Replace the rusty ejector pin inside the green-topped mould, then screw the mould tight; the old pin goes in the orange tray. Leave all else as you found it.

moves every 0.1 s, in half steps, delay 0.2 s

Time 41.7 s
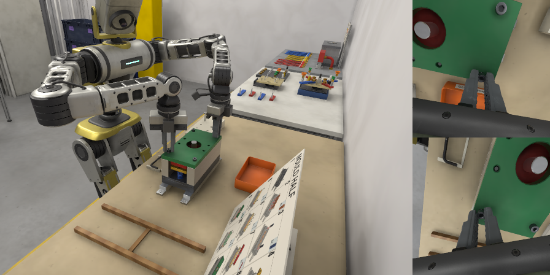C529 R476615430500600500598500522012e415565391 L515615460500600500529500596011e512549532

R499492503500380500500 L503492501501378497500e492476493
R499492503500380500500 L503492501501378497500e490474494
R498492501500378500500 L503492501499380498500e492478493
R498490501500386500500 L503492501500388500500
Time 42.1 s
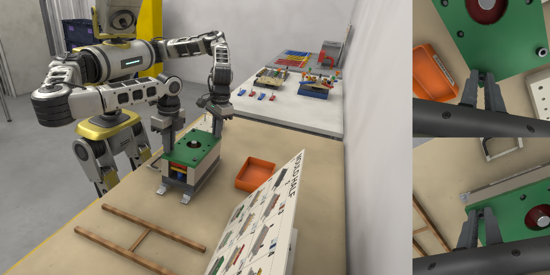C529 R476615430500600500544500590012e415565391 L515615460500600500443500582011e511546531

R498490501500430500500 L501496502500428500500
R500500500498474501500 L500500500
L500500500500496500500
hold
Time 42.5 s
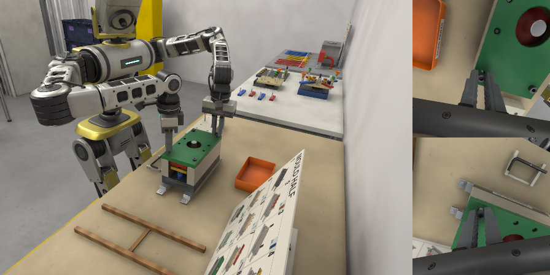C529 R475614430500600500480500598012e415565391 L515614460500600500405500531011e509542530

R497500499
R497498499
R500486500 L500490500
R500472500500504500500 L500480500
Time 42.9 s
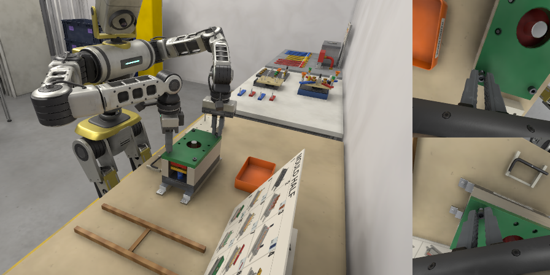C529 R475614430500600500479500598012e415565391 L515614460500600500405500531011e509542530

R500456500500526500500 L500464500
R500442500500550500500 L500450500
R500432500501572502500e504464502 L500436500500502500500
R501424502500588500500e505458504 L500428500
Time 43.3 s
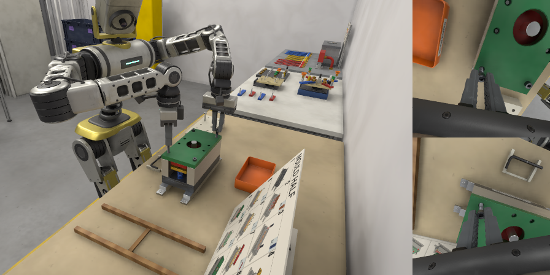C529 R475607430500600500492500600012e415563391 L515608460500600500405500531011e509540531

R501424502500596500500e506458506 L500422500502502499500
R501428506500598500500e505450509 L500422504
R508442518500598500500e511444515 L501432522500502500500
R516458537500596500500e523452519 L505446545500504500500
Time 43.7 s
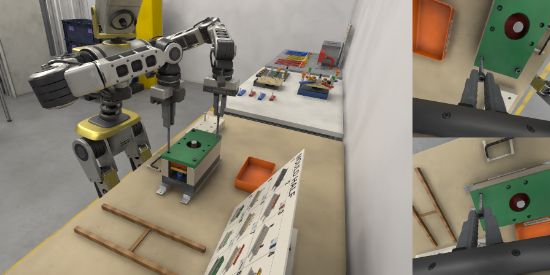C529 R476591430500600500554500584012e417554392 L515593460500600500405500532011e507534532

R527478558500596500500e540466525 L510470570500504500500
R533494573500598500500e553472532 L512492585
R536502583502598499500e560474540 L514504593501502502500
R538504586501598497500e561472546 L514506593501504502500
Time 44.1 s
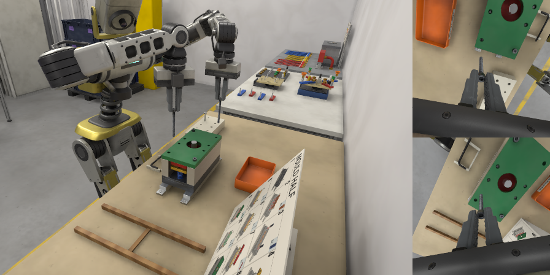C529 R479584440499600500596501527012e422544397 L516583472501600500406501534011e507528541

R536506587500598500500e559472551 L512504593
R535504586500598500500e558472557 L512504593500502500500
R537504585501598497500e553472560 L513504594500504500500
R537504585501598497500 L513504594
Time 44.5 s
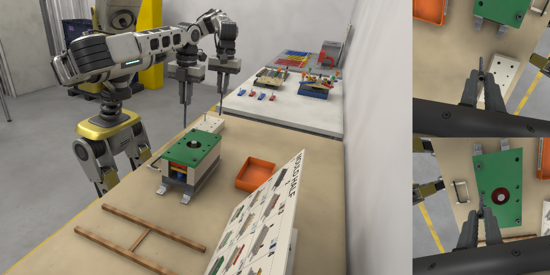C529 R487584458499600500590501456012e435538407 L519584492500600500407500536011e510528561

R537504585502598499500 L512504593503502501500
R537504585500598500500 L513504592503502501500
R537506585500598500500 L513504592
R536508583500598500500 L512506593500504500500
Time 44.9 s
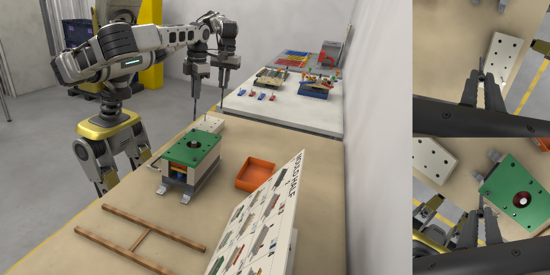C529 R495585477500600500538500408012e446533421 L521585512500600500408500538011e508531581

R533514578501598497500 L513512592
R528524569501598497500 L511522588502504499500
R524536553500598500500 L511536575
R519544542500596500500 L509550560501502502500
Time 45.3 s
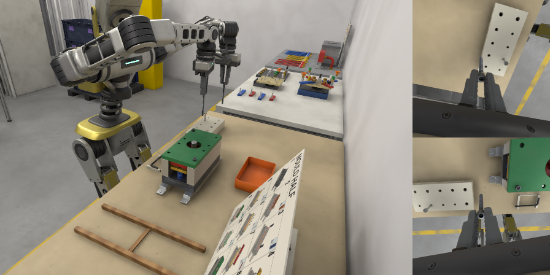C529 R502588494500600500467500406012e454530438 L524588532500600500408500540011e503539598

R513554531502596499500 L506562543501504502500
R511562524502596499500 L503570529
R507566517500596500500 L502570520e489522518
R505566513500588500500 L504562514500502500500
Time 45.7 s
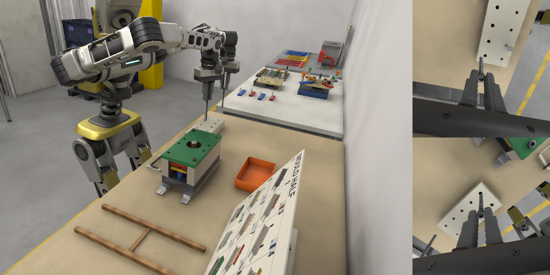C529 R506599503500600500413500451012e458531449 L525599544500600500410500543011e498548609

R503552510500568500500 L503544510
R501532506500544500500 L500530504500502500500
R501514502500522500500 L499514503
hold
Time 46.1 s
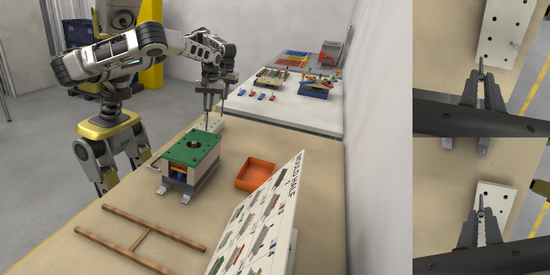C529 R507611506500600500400500506012e460535455 L526611546500600501410499544011e497552612

hold
hold
R498502501 L497500499
R495504503 L494504501
R493506504 L492506502
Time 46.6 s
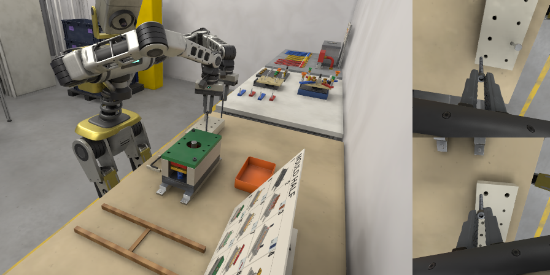C529 R507612506500600500401500512012e460535455 L526612547500600500410500544011e496553612

R491506505 L492508502
R491506505497500499500 L492508502
R491506505 L490506503
R493508504 L493506504
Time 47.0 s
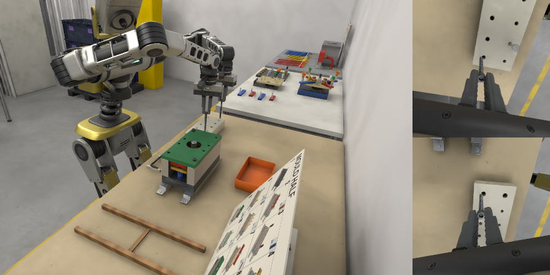C529 R505613507500600500401500512012e460535455 L524614547500600500410500544011e496554613

R497510502 L497510502
R498512501 L498512501
R500512500 L500512500
R500510500 L500510500
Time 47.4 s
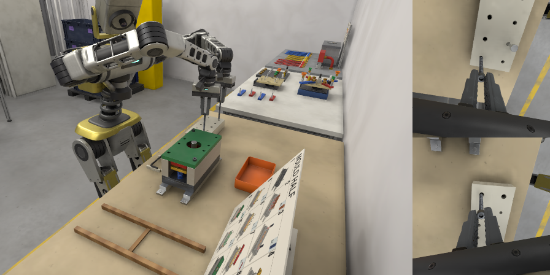C529 R504615507500600499401500512012e460535456 L523616547500600501410499544011e495555614

R500510500 L500510500
R500512500 L500512500
R500512500 L500512500
R500512500 L500510500
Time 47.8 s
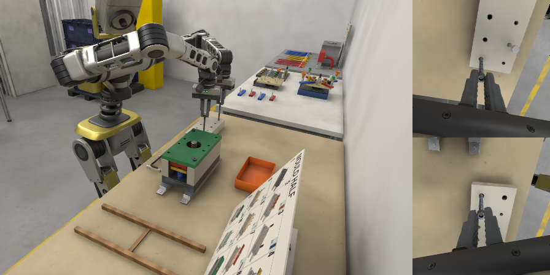C529 R504618507500600499401500512012e461536456 L523618548500600501410500544011e495555614

R500512500 L500510500
R500510500 L500512500
R500510500 L500512500
R500512500 L500512500
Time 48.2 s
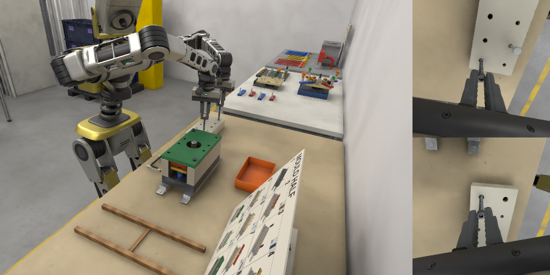C529 R504620507500600499401500512012e462538457 L523620548500600500410500544011e496556614

R500512500 L500512500
R500512500 L500510500
R500512500 L500510500
R500510500 L500510500
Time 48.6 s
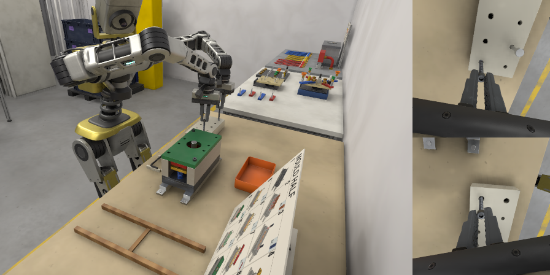C529 R504623507500600499401500512012e462539457 L523623548500600500410500544011e496556613

R500506500 L500508500
hold
hold
R500500500500500500514 L500500500499500498515
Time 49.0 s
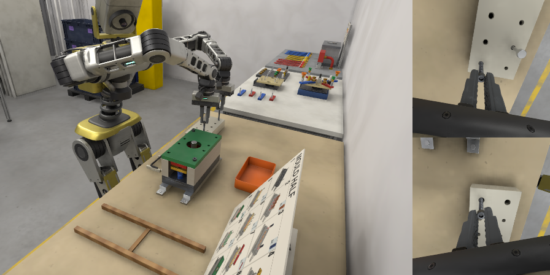C529 R504625507500600499401500512012e462540457 L523625548500600501410499544011e496557613

R500500500500500500512 L500500500500500500513
L500500500500500500500
hold
L500498500
R500496500 L500488500
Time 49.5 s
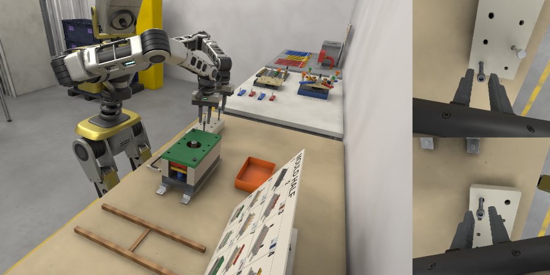C529 R504625507500600499401500512024e462540457 L523625548500600501410500544024e496557613

R500490500 L501476497500502500500
R499480498 L497466490500522500500
R500472496 L493460483500546500500
R499466487501502502500 L491458475500570500500
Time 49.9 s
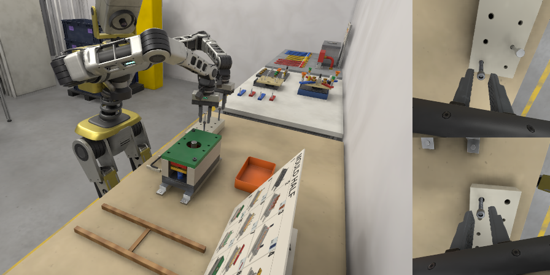C529 R504624507500600499401500512024e462539457 L523622547500600500411500545024e496556613

R497462479501504502500 L488460468500586500500
R497460467502506499500 L484464461500594500500
R497458458502506499500 L481468455500596500500
R495462452500506500500 L481476455500596500500
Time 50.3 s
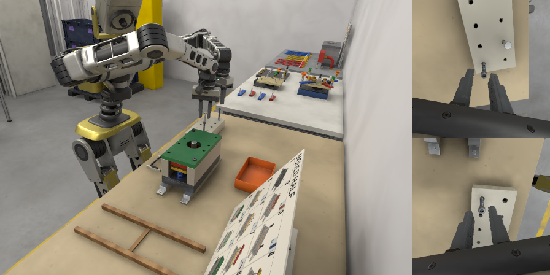C529 R504617505500600499401500513024e460536454 L521614542500600500441500581024e498554611

R494470446501508502500 L484484456500596500503e521478467
R493480439501508502500 L484490456498594501500e520478463
R494488437500508500500 L483494454500594500496
R494492437500506500500 L481496451500596500500
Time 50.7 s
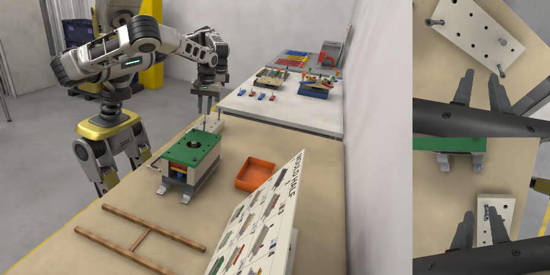C529 R503609495500600500402500518024e456530445 L517608533500600500509500600027e503549604

R494496437500506500503 L480496449500596500497
R493496435500508500500 L479498447498594501500e521490453
R493498435498508501496 L479498447498594501500e519486450
R494498437498506501500 L480498449500596500500
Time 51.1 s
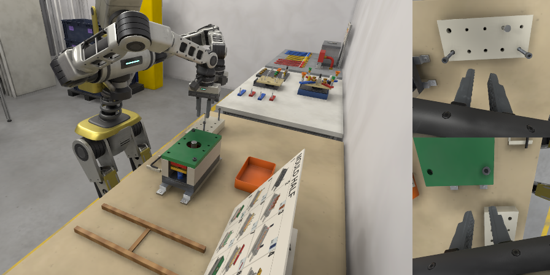C529 R502607481500600501403500523027e451528435 L513607522500600500572500570022e508546594

R494496437500506500500 L480496449500596500500
R494496437500508500500 L480496449500594500500
R495496436500508500500 L482496448500594500500
R495498436500506500500 L480498449498596501500e510496446
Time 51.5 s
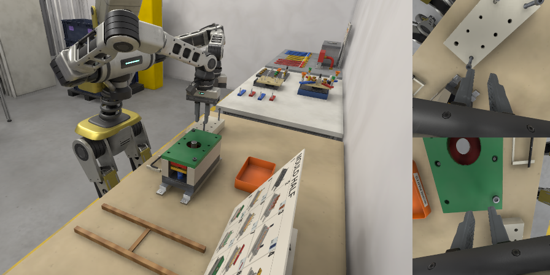C529 R501606467500600501404500528023e446527426 L509607511500600500600500506022e513544583

R493498435498506501503 L480498449498596501503
R492496438498506501500 L479496447500596500500
R494496437500508500495 L479498447500594500496
R494498434500508500500 L482498448500594500500
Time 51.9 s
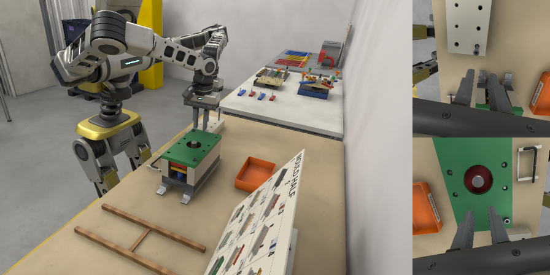C529 R500606453500600500406500533026e441528419 L505606500499600500580501440026e515544571

R494498437500506500500 L480498449500596500500e500502444
R494496437500506500500 L480496449498596501500e498502444
R494496437500508500500 L480496449498596501500e497506446
R495496438500508500500 L480498449500594500500e496508449
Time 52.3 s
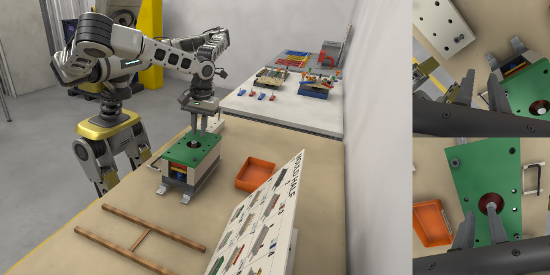C529 R498605439500600501408500538021e435529412 L501605489500600501521501402022e517545558

R494498446498506501500 L480498449499594498503e493510444
R495498455498504501500 L481498451500590500500e492508449
R498498464500504500500 L484498456500582500497
R498500476 L488498468500560500500
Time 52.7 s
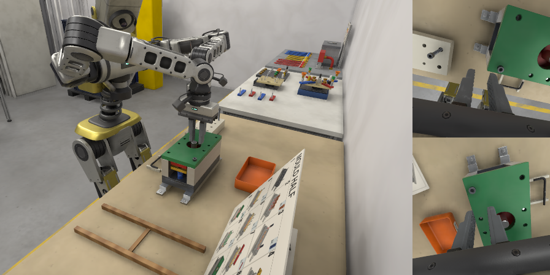C529 R497604426500600501410499543021e430530408 L497605478500600501453501412023e516547547

R498500485 L493498479498538501500
L497500490498518501500
L499500498
R500500500
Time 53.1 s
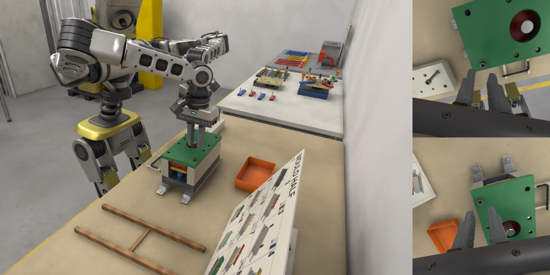C529 R497604421500600501410499545021e429531406 L494604470500600501418500442020e514548539

hold
R500500500500502500500 L500500500500502500500
R500506500500506500500 L500506500500508500500
R500516500499512498500e500514493 L500514500500516500500
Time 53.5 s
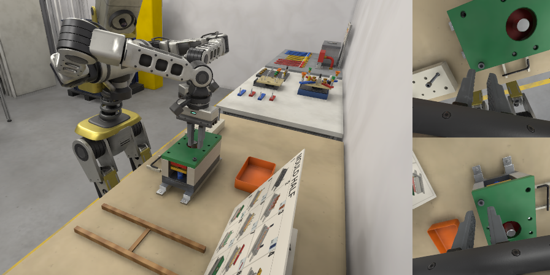C529 R497604420500600501411499545021e429531406 L494604470500600500417500445020e514548539

R500530500499522498500e503524489 L500526500499530498500
R500540500500530500500e507524492 L500536500499540498500
R500540500500522500500 L501540502500534500500
R500536500500510500500 L501536502500520500500
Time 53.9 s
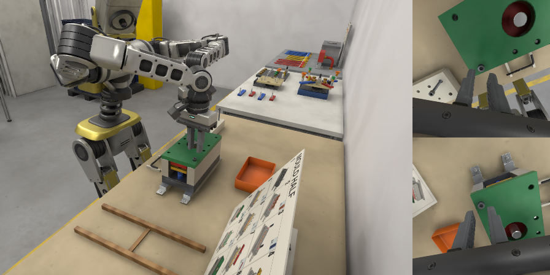C529 R497608420500600500417500555021e429534405 L494608470501600500409501459020e515550539

R499526498 L498528501
R499520498 L498520501
R500510500 L500514500
R501504502500500500479 L500506500500500500480
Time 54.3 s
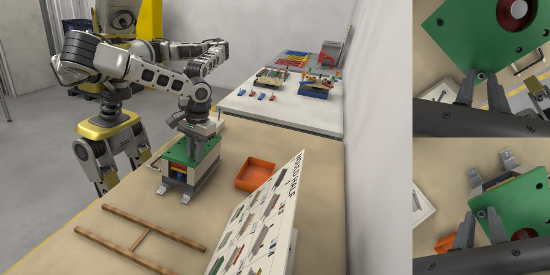C529 R497615420500600500421500561021e430537404 L494615470501600500404501471020e515554539

L500502500
R500500500
hold
hold
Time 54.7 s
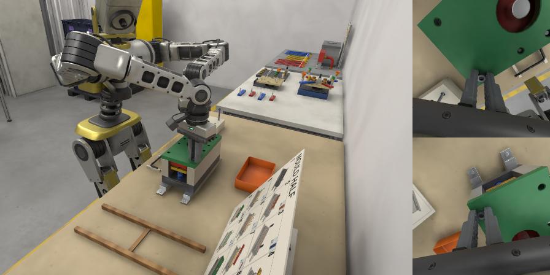C529 R497616420500600500421500562012e431538404 L494617470501600500404501472012e515555539

hold
R500500500500450500500 L500500500500450500500
R500500500500400500500 L500500500500400500500
R500500500500382500500 L500500500500380500500e498486501
R500500500500380500500 L500500500498380501500
R500500500500380500500 L500500500498380501500
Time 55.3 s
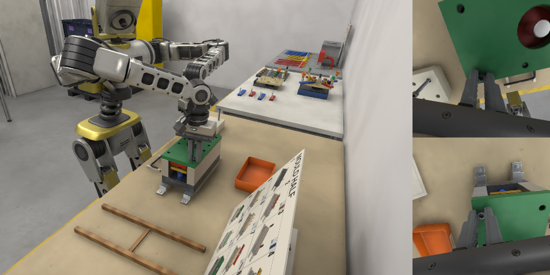C529 R497616420500600500402500519012e430539403 L494616470501600500427501431012e515555538

R500500500500380500500e499512494 L500500500500380500500
R500500500500380500500 L500500500500378500500
R500500500500378500500 L501500502500378500500
R500500500500378500500 L501500502500380500500
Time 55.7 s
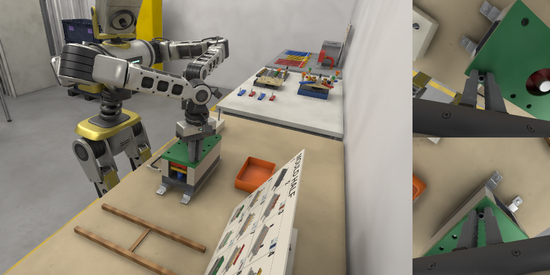C529 R497616420500600500423500436012e430543401 L494616470500600500508500400012e515553538

R500500500500380500500e498508497 L501500502500380500500e497486499
R500500500500380500500 L501500502500380500500
R500500500500380500500 L501500502500378500500
R500500500500380500500 L501500502500378500500
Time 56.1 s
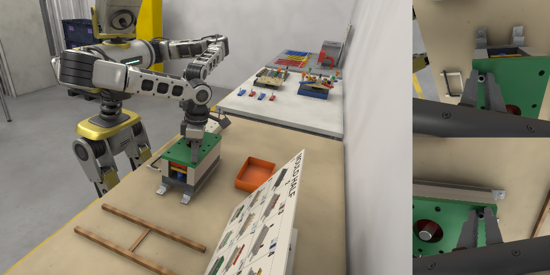C529 R497616420500600500502500400012e429546400 L494616470500600500583500444012e515550538

R500500500500378500500 L500500500500380500500e495480499
R500500500500378500500 L500500500500380500500
R500500500500380500500e499506498 L500500500500380500500
R500500500500380500500 L500500500500378500500
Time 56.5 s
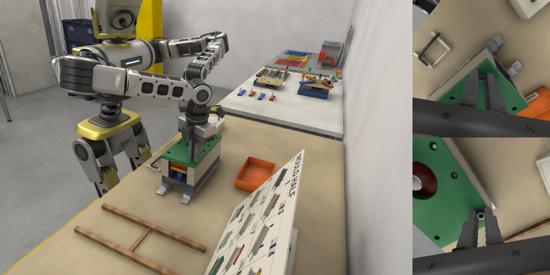C529 R497616420500600500580500439012e429549399 L494616470500600500596500530012e514547538

R500500500500378500500 L500500500501378502500
R500500500500378500500 L500500500501380502500
R500500500500380500500e499504498 L500500500500380500500
R500500500500380500500 L500500500500380500500
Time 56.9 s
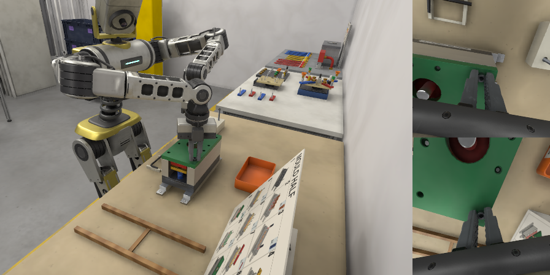C529 R497616420500600500597500524012e429551399 L494616470499600500536500593012e513544538

R500500500500378500500 L500500500500380500500
R500500500500378500500 L500500500500378500500
R500500500500388500515 L500500500500386500514e487474494
R500500500500430500508 L500500500500428500508
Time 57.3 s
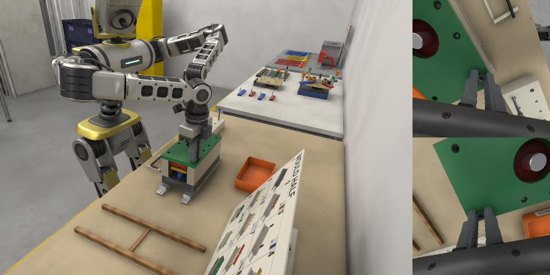C529 R497616420500600500541500591012e429552398 L494616470500600499450500587012e511540537

R500500500500474500500
hold
R500500500500508500500 L500498500500508500500
R500500500500550500500e501492502 L500500500500550500500
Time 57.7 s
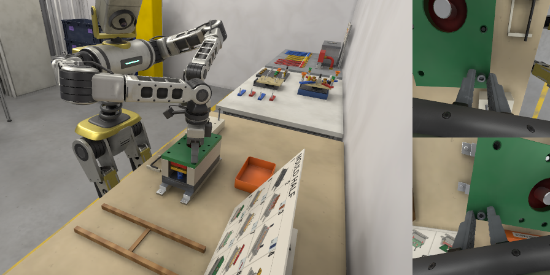C529 R497616420500600500500500600020e429554398 L494616470500600499418500558020e510537536

R500500500500596500500 L500500500500596500500
R502500499500616500500 L500500500500616500500
R500502500500620500500e502488503 L500500500500620500500
R500500500500622500500 L500500500500620500500
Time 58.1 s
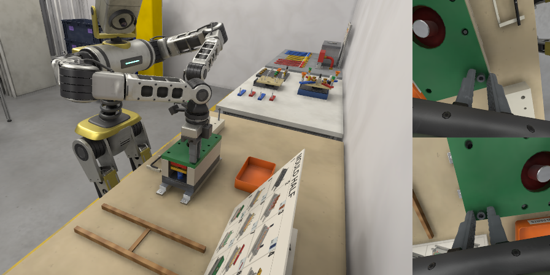C529 R497616420500600500545500589020e429553398 L494616470500600499453500588020e511539537

R500498500500620500500 L500500500499620498500
R500500500500620500500 L500500500500622500500
R500500500500620500500 L500500500500622500500
R500500500500622500500e499488503 L500502500500620500500e503512501
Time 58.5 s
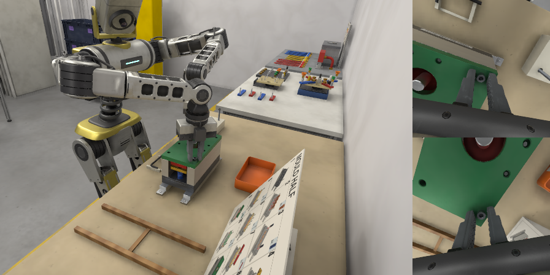C529 R497616420500600500598500521020e429551399 L494616470500600500540500592020e513544538

R500500500500622500500 L500500500500620500500
R500500500500620500500 L500500500500620500500
R500500500500620500500 L500500500500620500500
R500500500499620498500e499484503 L500500500500622500500
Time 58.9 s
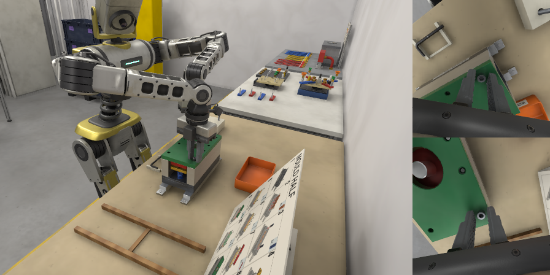C529 R497616420499600500577501436020e429549399 L494616470500600501596500526020e514547538

R500500500499620498500 L500500500500622500500
R500500500500622500500 L500500500500620500500
R500500500500622500500 L500502500500620500500
R500500500500620500500e501484506 L500500500500620500500
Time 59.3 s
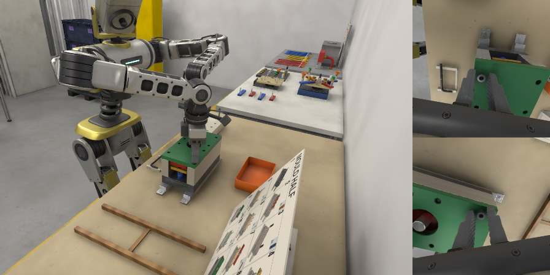C529 R497616420500600500499500400020e429546400 L494616470500600500581500441020e514550538

R500500500500620500500 L500500500500620500500
R500498500500622500500 L500500500500622500500e501504502
R501500502500620500500 L500500500500622500500
R500500500500620500500 L500500500500620500500
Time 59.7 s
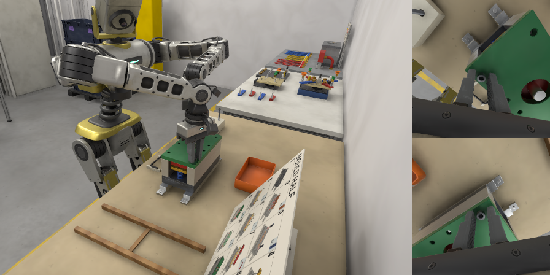C529 R497616420500600500421500439020e430544401 L494616470500600500505500400020e515553538

R500500500500620500500e503480510 L500500500500620500500
R500500500500622500500 L500500500500620500500
R500500500500614500480 L500500500500612500480
R500500500500570500500 L500500500500572500500
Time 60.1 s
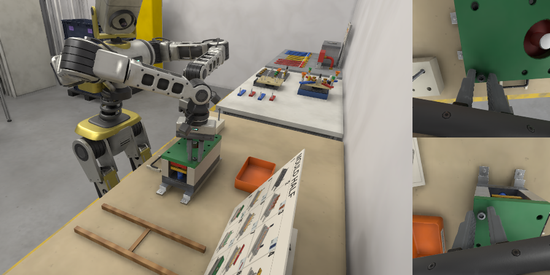C529 R497616420500600500403500523020e430540402 L494616470500600500425500434020e515554539

R500500500500526500500
L500500500500504500500
hold
hold
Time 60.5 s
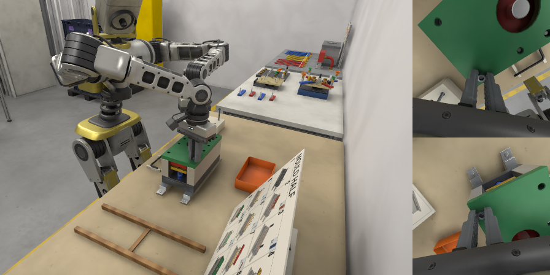C529 R497616420500600500422500562012e431538404 L494616470500600499404500471012e516556539

R500500500500450500500 L500500500500450500500
R500498500500400500500 L500500500500400500500e497490495
R500498500500380500500 L500500500500380500500
R500498500500380500500 L500500500500380500500
R500498500500380500500e497510495 L500500500500380500500
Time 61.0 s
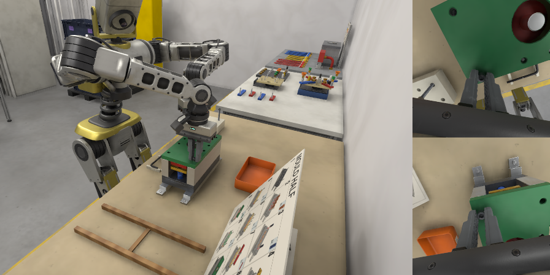C529 R497616420500600500405500530012e430540403 L494616470500600500420500440012e515555539

R500498500500378500500 L500500500500380500500e497484499
R500498500500378500500 L500500500500380500500
R500498500500380500500 L501500502500380500500
R500498500500380500500 L501500502500378500500
